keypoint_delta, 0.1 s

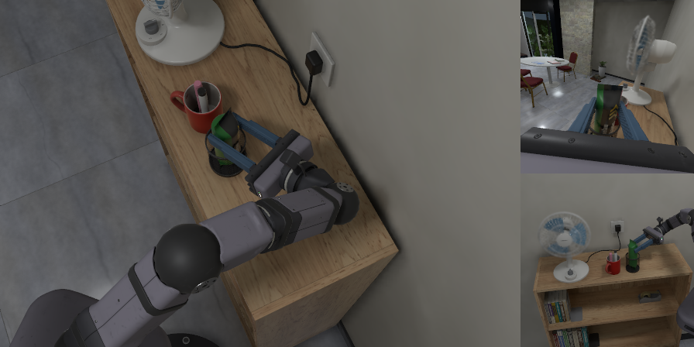R -71 978 495, -72 26 64, 66 0 75, 50. Camera 2202, 0 92 38, 100 0 0

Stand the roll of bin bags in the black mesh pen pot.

R500500500478500475520500523
